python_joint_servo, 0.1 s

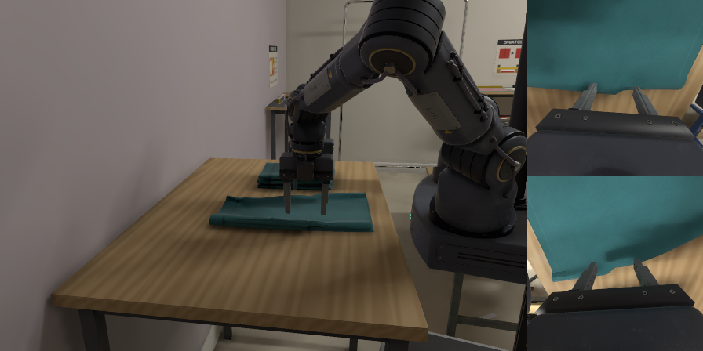R joints -18 55 30 90 -46 63 -35, 428 72 48, 0 0 -100, 97 24 0, 67. L joints 48 37 62 118 -61 65 -28, 390 226 48, 1 0 -100, -97 -23 -1, 67. Torso joints 430. Base. Camera 146 1020 381, 38 -88 -30, -92 -39 -2
right.servo_j([-0.307, 0.961, 0.526, 1.566, -0.801, 1.102, -0.608])
right.gripper.move(0.067)
left.servo_j([0.835, 0.653, 1.090, 2.059, -1.062, 1.143, -0.491])
left.gripper.move(0.067)
torso.move(0.430)
base.move(0.000, 0.000, 0.000)

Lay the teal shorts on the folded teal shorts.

right.servo_j([-0.306, 0.966, 0.521, 1.571, -0.806, 1.091, -0.605])
left.servo_j([0.833, 0.661, 1.080, 2.060, -1.073, 1.136, -0.488])
